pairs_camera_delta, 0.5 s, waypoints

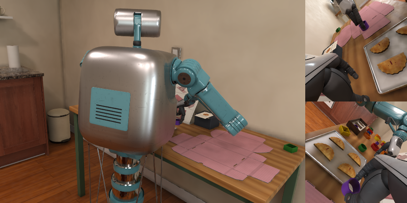R 142 108 1384, -4 96 28, -70 -22 68, 17, tips 15 24 124, 15 69 125, 6 45 63. L 34 64 1584, -4 96 28, -88 -16 44, 29, tips 15 -16 124, 15 -77 126, 6 -44 74. Base. Camera 562, 4 -96 -28

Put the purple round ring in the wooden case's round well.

R: position x=-190 y=-16 z=+27 rotation rx=+0.7 ry=-24.2 rz=-6.9 grip=-15 thumb thumb_x=+1 thumb_y=+12 thumb_z=-3 index index_x=+2 index_y=-12 index_z=-3 | L: position x=+0 y=+0 z=+0 thumb thumb_x=+0 thumb_y=+0 thumb_z=+0 middle middle_x=+0 middle_y=+0 middle_z=+0
